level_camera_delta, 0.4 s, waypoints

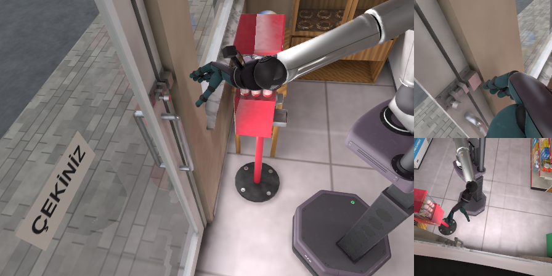R -88 557 608, -80 58 -12, -14 0 99, 96, tips 15 -12 123, 21 105 124, 4 106 125, -13 107 122, -28 104 102. Camera 1971, -8 79 61, 99 10 0

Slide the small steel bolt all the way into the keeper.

R550478480500500499500t500500500i500500500m500499500r500500500l500501500
